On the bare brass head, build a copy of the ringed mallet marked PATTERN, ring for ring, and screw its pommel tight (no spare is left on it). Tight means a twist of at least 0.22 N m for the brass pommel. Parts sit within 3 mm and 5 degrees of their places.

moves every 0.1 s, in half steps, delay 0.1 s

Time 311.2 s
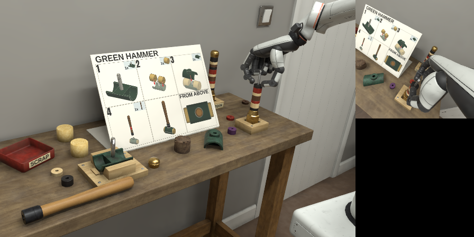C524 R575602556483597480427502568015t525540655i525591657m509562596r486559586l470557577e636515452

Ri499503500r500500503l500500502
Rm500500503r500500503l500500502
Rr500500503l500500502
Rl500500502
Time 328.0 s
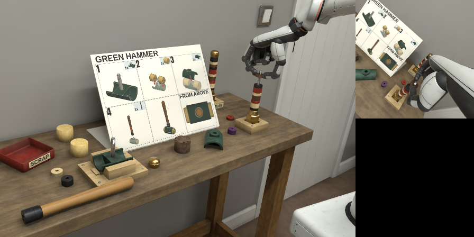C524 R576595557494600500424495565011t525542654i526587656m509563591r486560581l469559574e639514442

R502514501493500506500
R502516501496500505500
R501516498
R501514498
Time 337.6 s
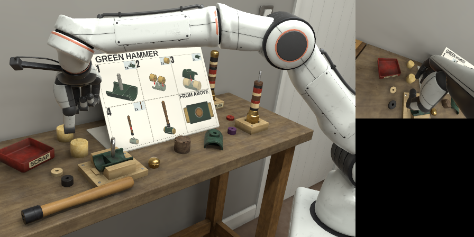C524 R437609465499600504479496598023t524536655i524597657m509562605r486557594l470555585e553540437

R477578499500518500500
R481578498500514500500
R488568502500510500500
R494554499500506500500
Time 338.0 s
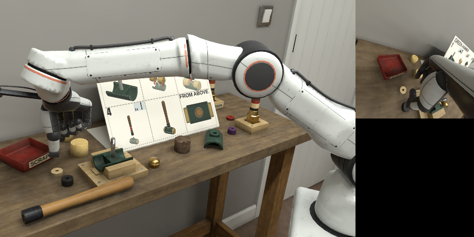C524 R431625464500600504495496600023t524536655i524597657m509562605r486557594l470555585e541556435

R497536501
R500522500499502502500
R502510501
hold
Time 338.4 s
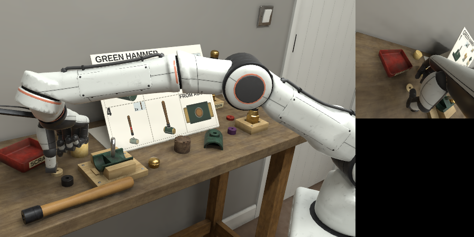C524 R430635463501600504498496600023t524536655i524597657m509562605r486557594l470555585e538561435

hold
hold
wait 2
R504496500
hold
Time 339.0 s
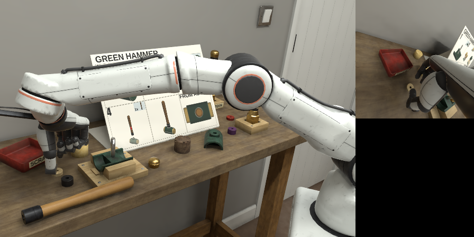C524 R430635463500600504499496600023t524536655i524597657m509562605r486557594l470555585e538561435

hold
R502498501
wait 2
R502502501
R502508501
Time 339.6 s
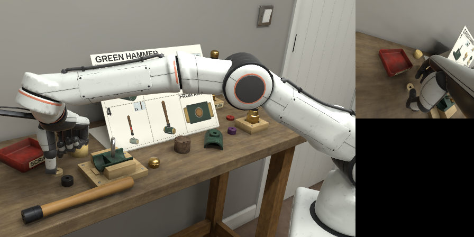C524 R430635463500600504499496600023t524536655i524597657m509562605r486557594l470555585e538560435

R504510502
R504510502
R504508502
R502508501
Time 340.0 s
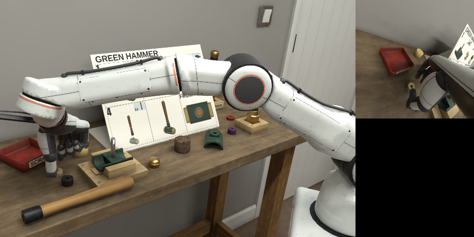C524 R430638463500600504499496600023t524536655i524597657m509562605r486557594l470555585e538561435

R502508501
R502510501
R504510502
R504508502
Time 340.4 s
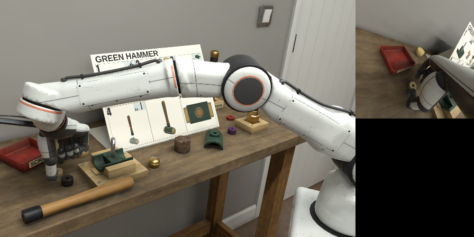C524 R430640463500600504499496600023t524536655i524597657m509562605r486557594l470555585e538561435

R502506501
R502506501
R502504501
R504502502
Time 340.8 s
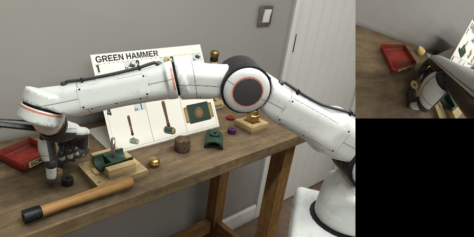C524 R430642463500600504499496600023t524536655i524597657m509562605r486557594l470555585e538562435

R504502502
R502502501
R502498501
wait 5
R503498499
R503498499502498501500
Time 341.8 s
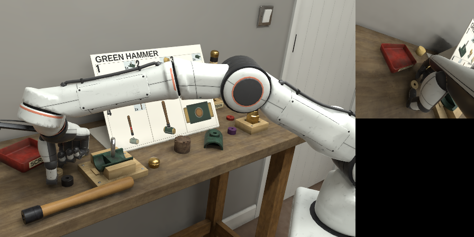C524 R430643463500600504499496600022t524536655i524597657m509562605r486557594l470555585e538562435

R500498500
R500498500500500500500
R502498501
hold
